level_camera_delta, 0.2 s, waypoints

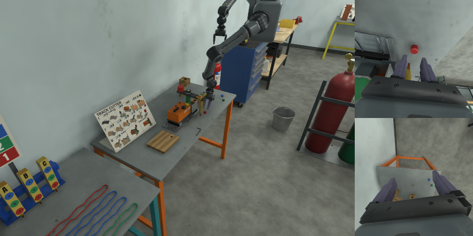R 399 655 2213, 0 100 0, 95 0 -31, 94. L 228 1020 1628, -21 91 -35, 84 -1 -54, 36. Base. Camera 1079, -1 57 82, 100 1 0

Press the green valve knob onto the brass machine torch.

R500500500500501500500 L500500499500500500500 B500500500
